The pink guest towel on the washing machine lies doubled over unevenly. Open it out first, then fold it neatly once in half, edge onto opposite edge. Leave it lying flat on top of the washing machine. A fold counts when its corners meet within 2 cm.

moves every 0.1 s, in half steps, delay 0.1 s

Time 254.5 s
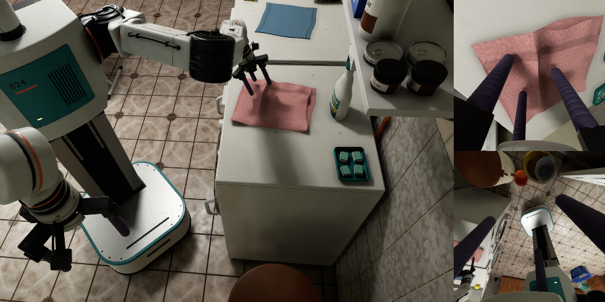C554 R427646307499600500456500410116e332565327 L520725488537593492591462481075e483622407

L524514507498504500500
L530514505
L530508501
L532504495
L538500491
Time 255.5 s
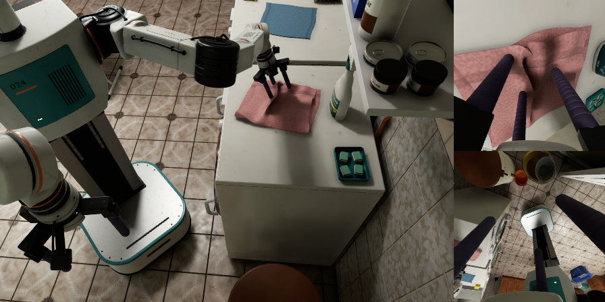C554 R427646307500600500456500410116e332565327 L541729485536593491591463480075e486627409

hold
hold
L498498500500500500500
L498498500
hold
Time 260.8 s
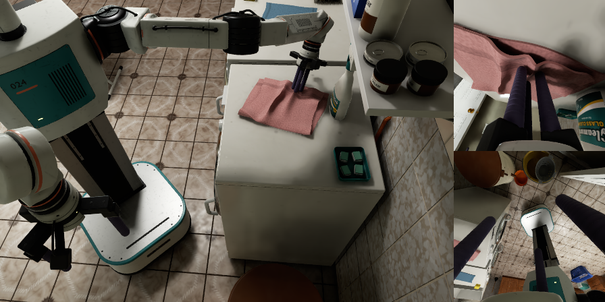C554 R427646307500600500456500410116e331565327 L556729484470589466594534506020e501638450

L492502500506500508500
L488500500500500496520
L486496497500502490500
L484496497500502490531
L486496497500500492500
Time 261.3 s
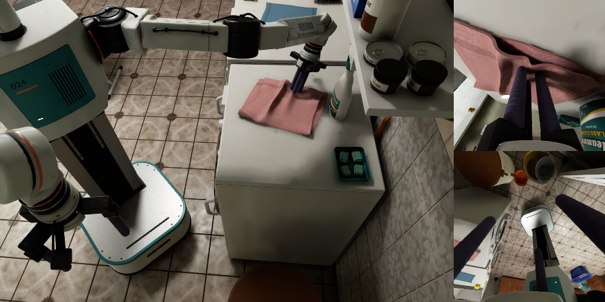C554 R427646307500600500456500410116e331565327 L554730484471590468594533506020e501637446

L486496501502500492540
L486496501502500492525
L486498499502500494512
L488498500
L488498500500502498500
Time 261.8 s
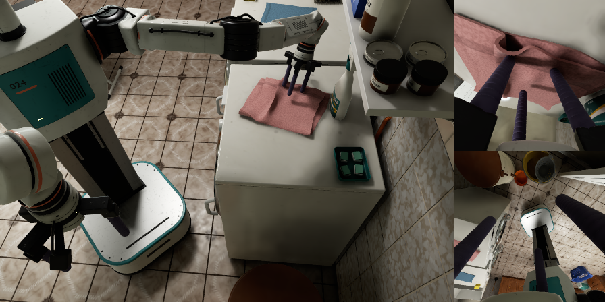C554 R427646307500600500456500410116e331565327 L551729484477592470596527507071e500634440

hold
L494498500500500500500
hold
hold
L496490500
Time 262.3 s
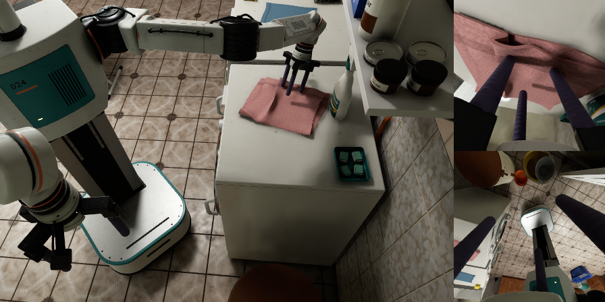C554 R427646307500600500456500410116e331565327 L550729484477593470596526507071e499633439

L496480500
L498466500500502494497
L498460502499504486496
L498470506499508476500
L496488510501510468497
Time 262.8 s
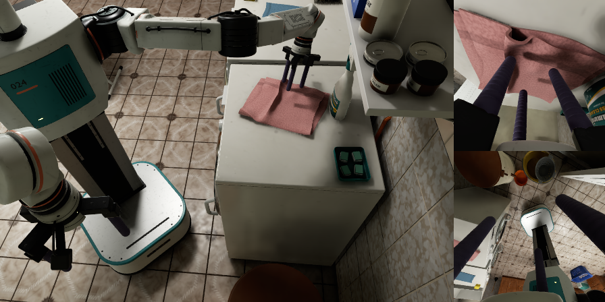C554 R427646307499600500456500410116e331565327 L550722484484594470598518504067e498628437

L492496512501512466500
L489496516501512466497
L487496520501510466500
L483496523501510466500
L479496523501512464500e496482498
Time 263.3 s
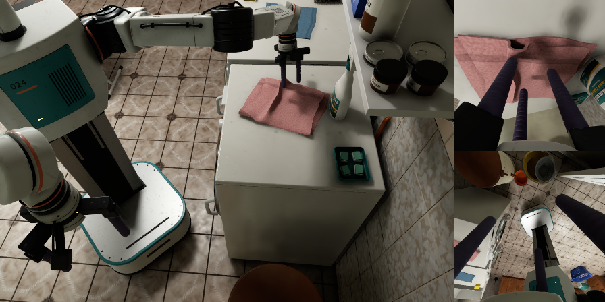C554 R427646307499600500456500410116e331565327 L548722489514595471598483493061e495618431

L479494525501512464495e498480506
L479494525501510466500
L477494527501510466497
L475494527501512466500
L475494525501512466500
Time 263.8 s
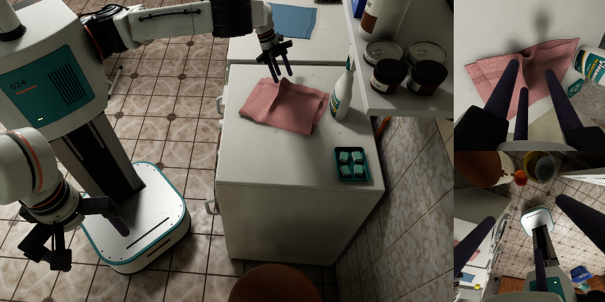C554 R427646307500600500456500410116e331565327 L542721496542585469586452482053e495611437

L475494525501512466500
L475496525499510466489
L473518523495506472500
L473536521493502480500
L483528513494500488500
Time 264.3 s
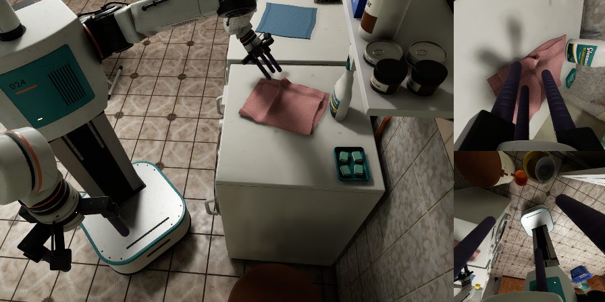C554 R427646307500600500455500410116e331565327 L535725502561570464568430478042e498610457

hold
hold
hold
hold
hold
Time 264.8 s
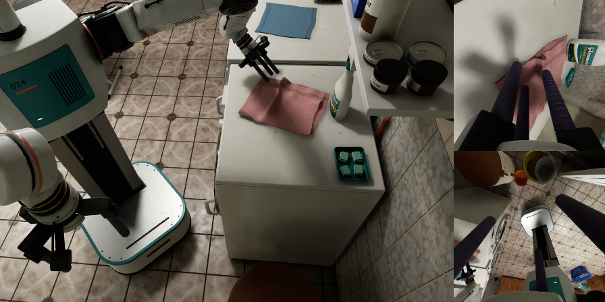C554 R427646307500600500455500410116e331565326 L535726503563569463566428479042e498610460

hold
L496498502
L496498502
hold
hold
hold
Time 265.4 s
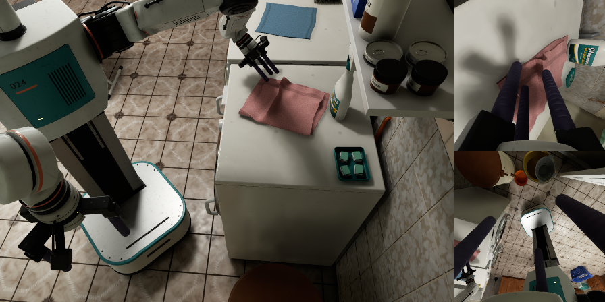C554 R427646307500600500456500410116e332565327 L535726503562569463567428479042e498610460

L498506502
L500514504
L498514502
L498510500500500500497
L496504500500500500497
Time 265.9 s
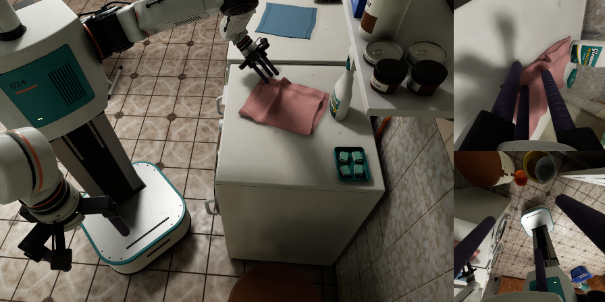C554 R427646307500600500456500410116e332565327 L535729504562569463567428479042e499612462

L494500500502500500494
L494500498
L496500498500500500496
L496500498
L494500498504500498496
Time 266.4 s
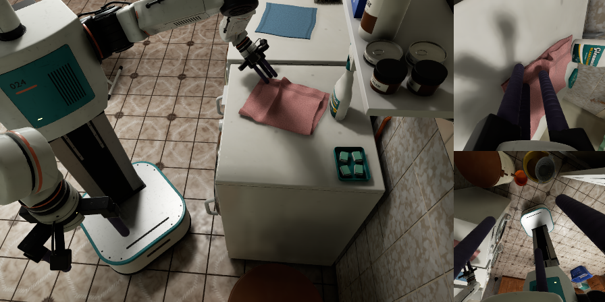C554 R427646307500600500456500410116e332565327 L534730503562569463567429479032e499612461

L494498496510500494500
L494496496516500493496
L494496496522500489500
L494496496527500487496
L494496496528500489500
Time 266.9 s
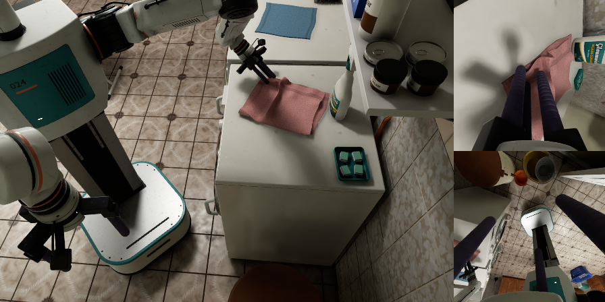C554 R427646307500600500456500410116e332565327 L533729502567569473562428468020e499612456

L494496498526500489500
hold
L496498500504500498500
hold
hold
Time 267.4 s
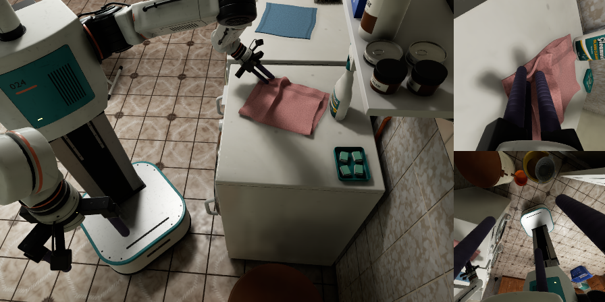C554 R427646307500600500456500410116e332565327 L533729502571568483557430458020e498612449

L496500500500500500496
L496502498500500500493
L496502498494500502500
L496502498488500506500
L496502500486500507500
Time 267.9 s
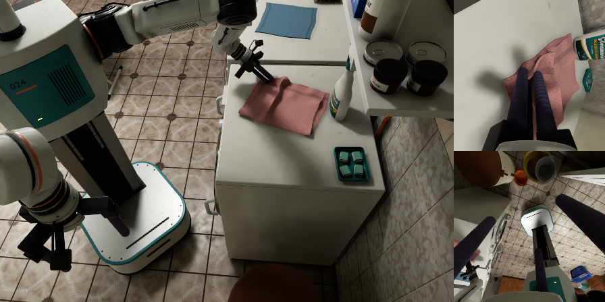C554 R427646307500600500456500410116e332565327 L532730501570569480559429461013e498612451

L498500500486500507493
L496502498488500506493
L494502496492500504500
L496502498496500502500
L498500498
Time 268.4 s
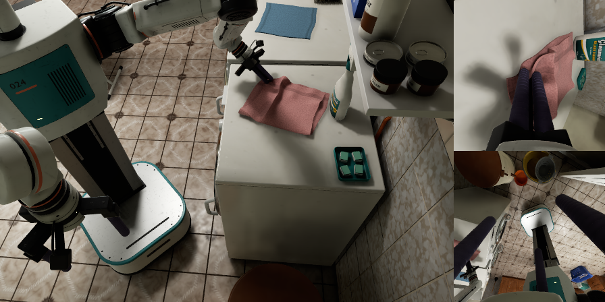C554 R427646307500600500456500410116e332565327 L532730501567569474562428468009e498612454

L496496500498500502500
L496494500
L496490500
L494486502
L496488502
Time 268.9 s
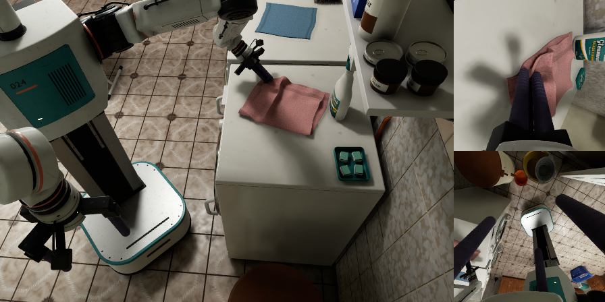C554 R427646307499600500456500410116e332565327 L531728501567570474562428468009e498610454

L498492500500500498500
L498496500
hold
hold
L492492502
L488486504
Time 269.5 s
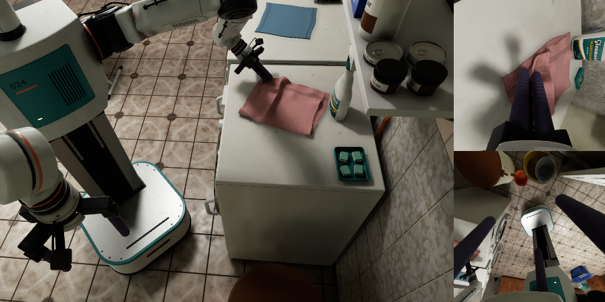C554 R427646307500600500456500410116e332565327 L531728501567569474562428468009e498610454

L484484505
L484486507
L486490507
L486494505
L486498505
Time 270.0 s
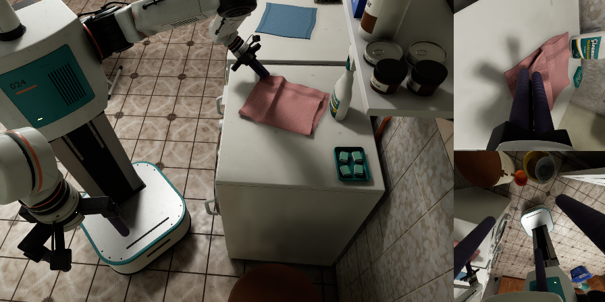C554 R427646307500600500456500410116e332565327 L528725503567569474562428468009e498609454

L488500504
hold
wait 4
L498496500
hold
hold
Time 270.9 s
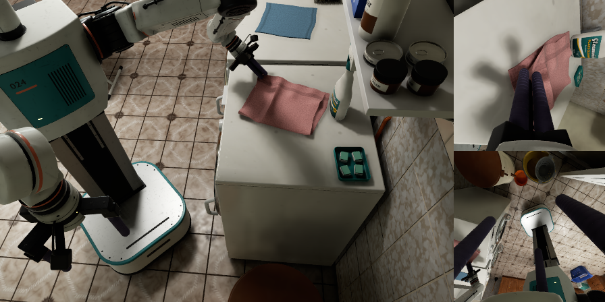C554 R427646307500600500456500410116e332565327 L526725503567569474562428468009e498609455

hold
L498492504
L500488508
L500486510
L500488510
L500492510
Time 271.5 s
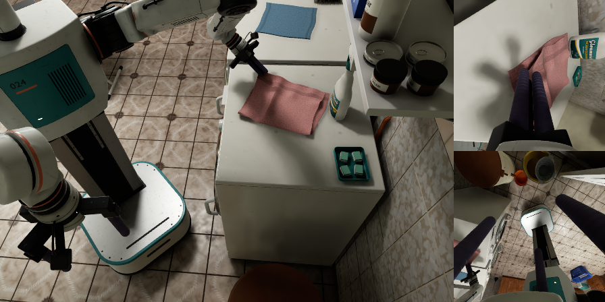C554 R427646307500600500456500410116e332565327 L527723505567569474562428468009e498608455

L498494510
L498496508
hold
hold
hold
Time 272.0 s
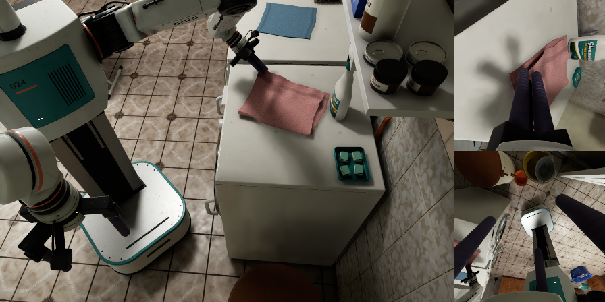C554 R427646307500600500456500410116e332565327 L527722506567569474562428468009e498608456

L496506498
L494514496
L494516496
L494516496
L494516494502500500500
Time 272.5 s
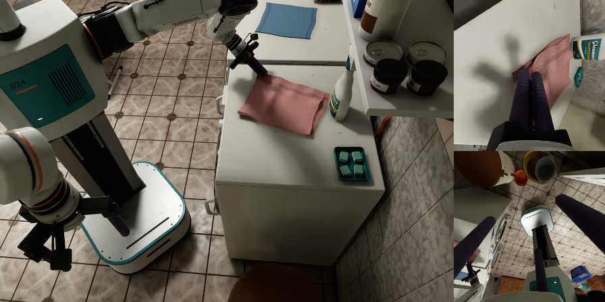C554 R427646307500600500456500410116e332565327 L526726505567569474562428468009e498610457

L496514490506500498500
L500512490506500496491
L500508492506500496500
L498504496506500498500
hold
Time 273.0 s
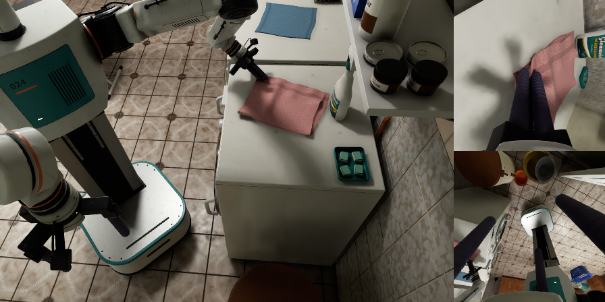C554 R427646307500600500456500410116e332565327 L527729503569569477560428465009e499611456

hold
L500498502502500498510
L504496504504500496516
L506496504502500498500
L506496506498500502516
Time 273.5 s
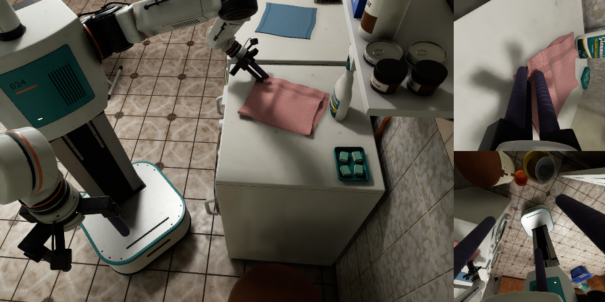C554 R427646307500600500456500410116e332565327 L528729504570569479559428463025e499612455

L504496506496500502500
L504498506494500502511
L506496508494500502500
L504498506496500502504
L504496506502500500500
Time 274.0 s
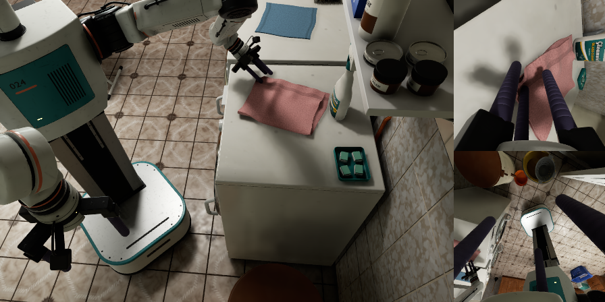C554 R427646307500600500456500410116e332565327 L529728506568569476561428467048e499612457

L502496504506500498500
L502496502
hold
hold
hold
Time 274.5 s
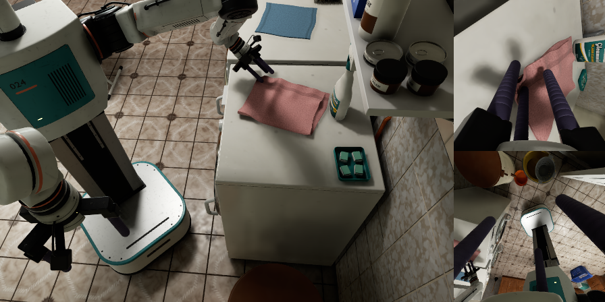C554 R427646307500600500456500410116e332565327 L530728506569569477560428465048e499612456

L494500502
L488500506
L482500507
L476498509
L471498513
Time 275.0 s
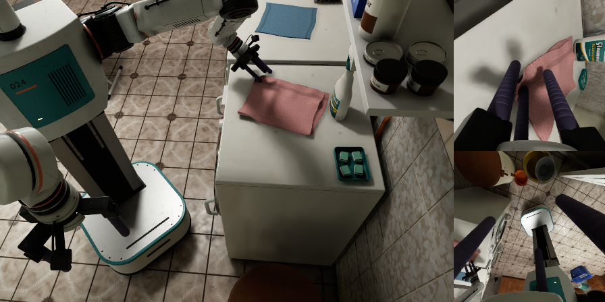C554 R427646307500600500456500410116e332565327 L527728507569569477560428465048e499612458

L469498515
L467500515
L467500513
L467498513
L469498513
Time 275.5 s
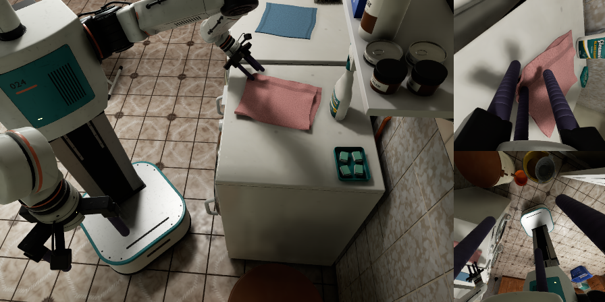C554 R427646307500600500456500410116e332565327 L519728511569569477560428465048e499613463

L473500513
L480498509
L486494505498500502500
L494490504
L498478500496502502500
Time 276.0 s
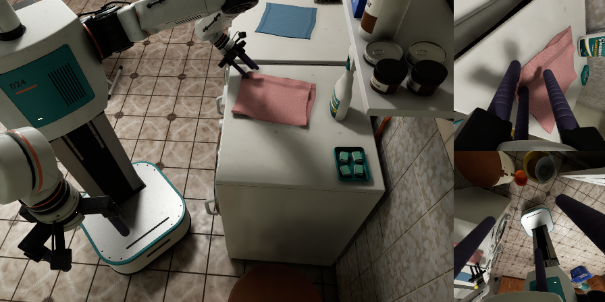C554 R427646307500600500456500410116e332565327 L515727513568569477561428466048e499613465

L506466496494502502500
L533458487492500506500
L561458478490500510500
L575472471492500508500
L579488465496500506500
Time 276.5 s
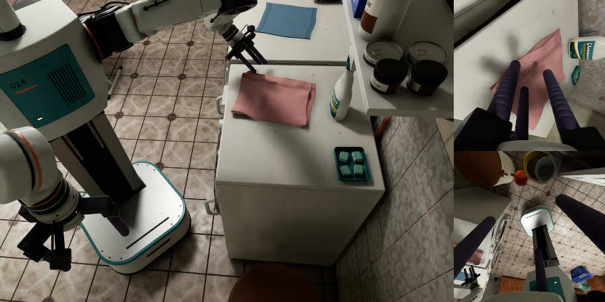C554 R427646307500600500456500410116e332565327 L527718508564571471565430471048e498609454

L580494461498500504500
L580494459500500504500
L580496457500500504500
L578496455500498504497
L578500455500498504500
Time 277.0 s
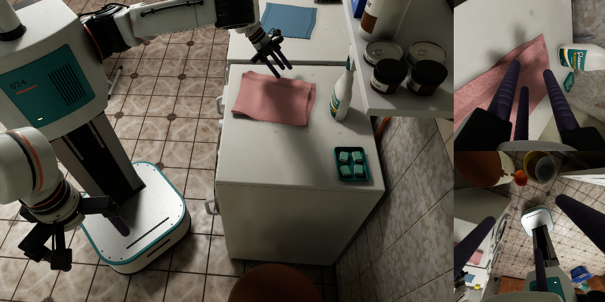C554 R427646307500600500456500410116e332565327 L548718498561574470568432472048e496611442

L578504457498500504500
L580510461498500506500
L571516465498500506500
L543510478
hold
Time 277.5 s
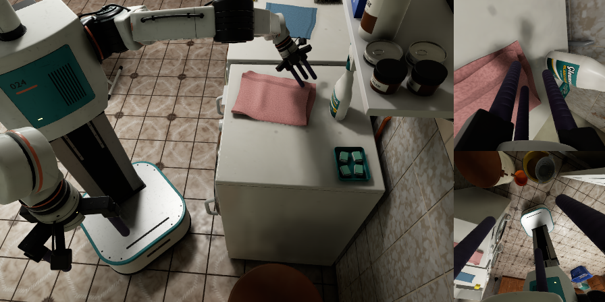C554 R427646307500600500456500410116e331565327 L570721487556576468572436473045e496617435

hold
L494496502500500500500
hold
hold
hold
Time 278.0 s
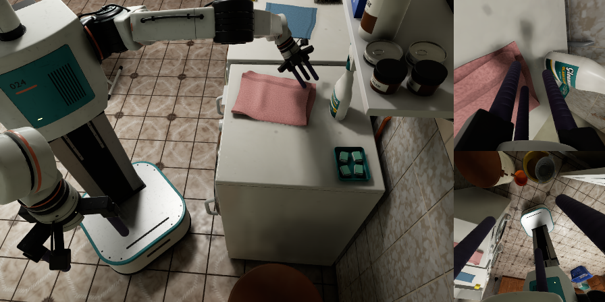C554 R427646307500600500455500410116e331565327 L570721487556576468572436473045e496617435

hold
L496496502
hold
hold
hold
L505508522504490502500
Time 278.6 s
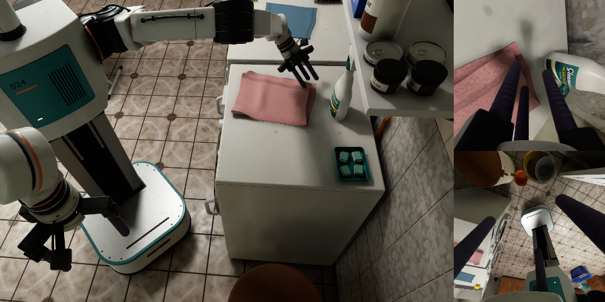C554 R427646307500600500456500410116e331565327 L570721487556576468572436473045e496617435

L512518543506484504500
L513524539504488502500
L507526524504496500497
L501522514
L498514506500500500497
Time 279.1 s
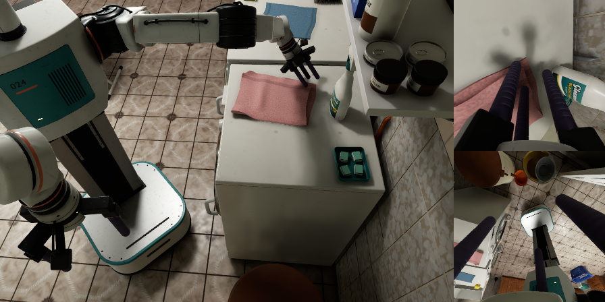C554 R427646307500600500456500410116e331565327 L573728495557579476575439476042e498624438

L496508500
L496504498500500498496
L496502498
L496500498502498500496
L494498498
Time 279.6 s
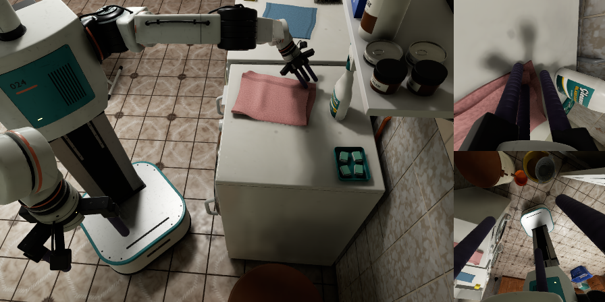C554 R427646307500600500456500410116e331565327 L572730494557578476575438477032e498625437

L494498496504500498496
L494498496510500496500
L494496498516500495496
L494494498522500493500
L494496496524500491496
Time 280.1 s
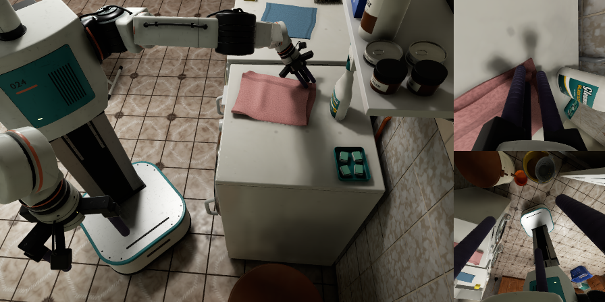C554 R427646307500600500456500410116e331565327 L571730494559579483573439471024e496626430

L494496496524500491500
L496496498522500491500
L496496500514500495500
hold
hold
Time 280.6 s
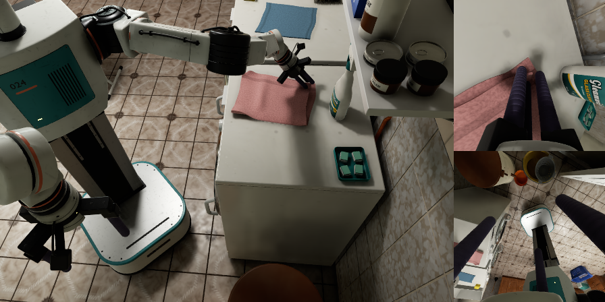C554 R427646307500600500456500410116e331565327 L571729493564576497569440460020e492629420

L498500500500500500496
L496500498498500500493
L496502496492500504500
L496502498484500505500
L496502500482500505500
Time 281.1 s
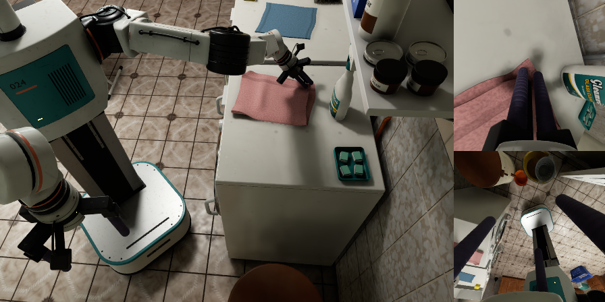C554 R427646307500600500456500410116e331565327 L570730492563577494570440462013e494628423

L496502500482500505487
L496500498486500505500
L494500498492500504500
L494500498496500502500
L496498498
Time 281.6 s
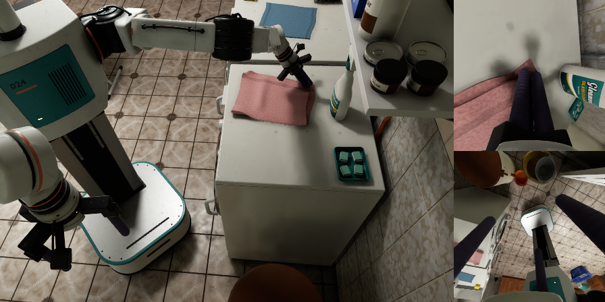C554 R427646307500600500456500410116e331565327 L570730492560578485573438470009e496625429

L498494498
L500490500
L502486502498500500500
L506480502
L512478504
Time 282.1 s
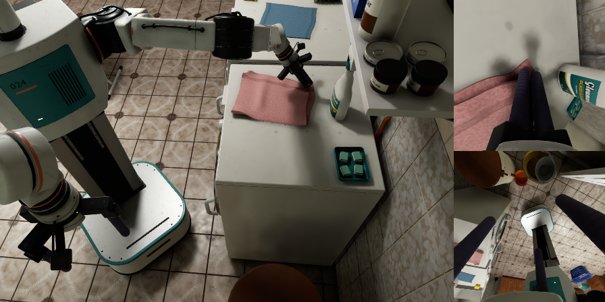C554 R427646307500600500456500410116e331565327 L571728492560579484573438471009e496624430

L516478505
L514482507
L512484506
L510488504
L506494504
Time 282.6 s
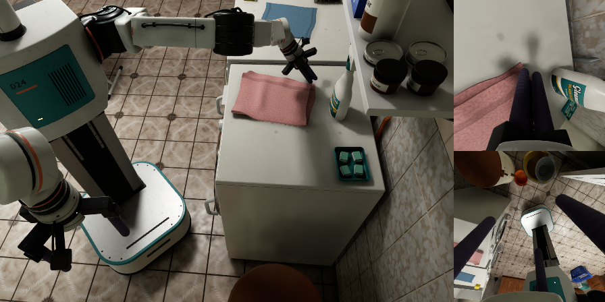C554 R427646307500600500456500410116e331565327 L575724493560579483573438471009e496623431

hold
L498496500
hold
hold
hold
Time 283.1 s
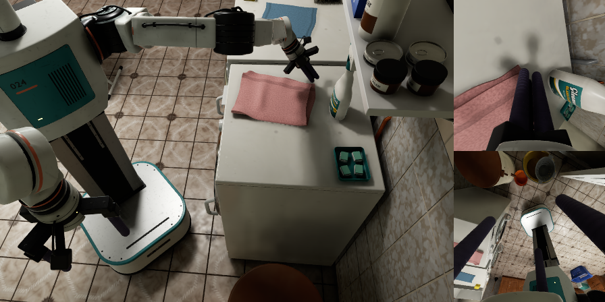C554 R427646307500600500456500410116e331565327 L576724494560579484573438471009e496623431

hold
hold
hold
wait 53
L486496497494504502523
L476496493490506504540
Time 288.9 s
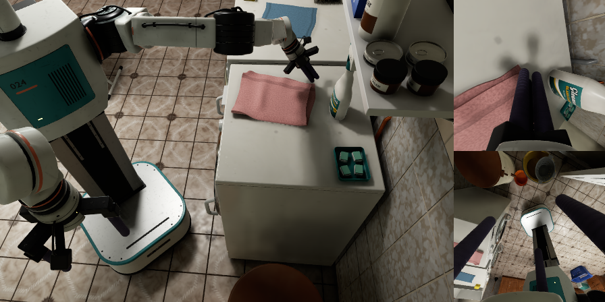C554 R427646307500600500456500410116e331565327 L576724494560579484573438471008e496623431

L474500495490504504540
L474506499492502504532
L480510499
L486514499496500500500
L492516500
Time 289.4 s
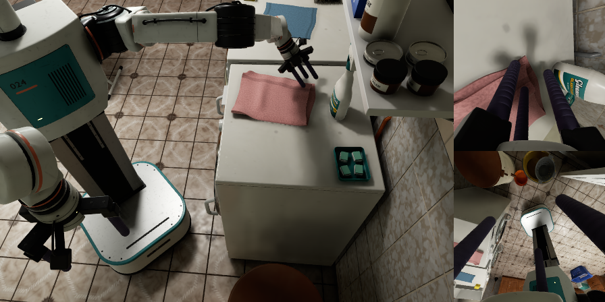C554 R427646307500600500456500410116e331565327 L570726493557579476574438473054e497621436

L496514502
L496508500
L494502500500500500494
L494500498
L494500498502500500490
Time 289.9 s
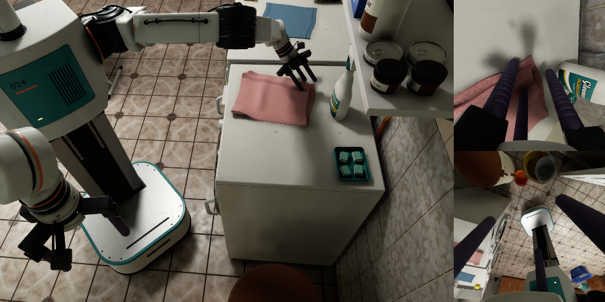C554 R427646307500600500456500410116e331565327 L569729493557578475574438474054e498623436

L496500498
L496498498504500498495
L494498498508500498500
L492496498512500496495
L494496496514500495500
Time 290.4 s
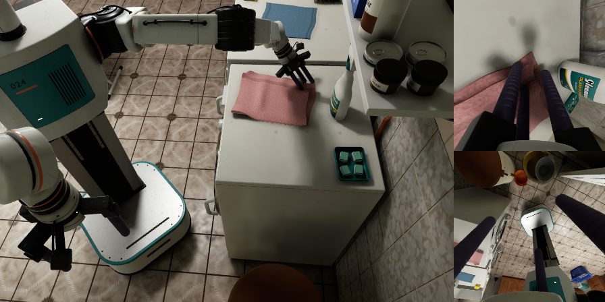C554 R427646307500600500456500410116e331565327 L568729492557579478574439472039e497623434

L494498496514500495493
L492498494512500494500
L492498496512500494495
L492498496512500494500
L494500496510500496495
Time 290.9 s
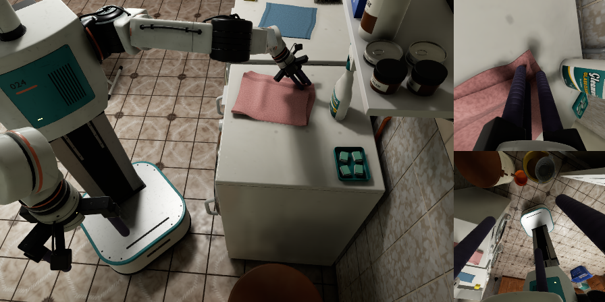C554 R427646307500600500456500410116e331565327 L567729490561578488570439464022e493625423

L494500496506500498500
L494500498
hold
hold
hold
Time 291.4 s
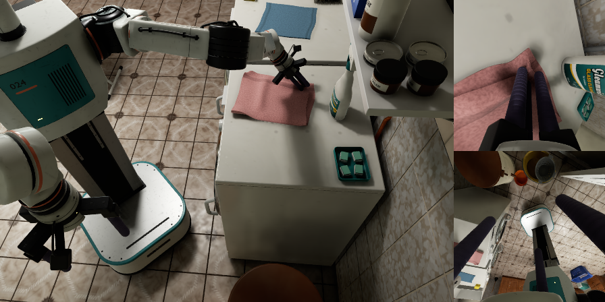C554 R427646307500600500456500410116e331565327 L566730490563578491570439461017e492626421

L496500498496500502483
L494500498492500504500
L496500498492500504500
L496500498494500502500
L498498498496500500500
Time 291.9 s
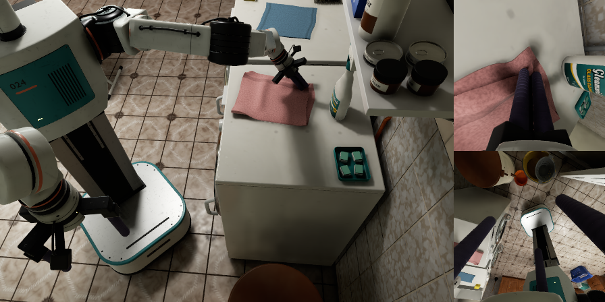C554 R427646307500600500456500410116e331565327 L565730489561578487571439465009e494624424

L498498500496500500500
L498494500496500502500
L500490502496500502500
L502486504
L504480504498500500500
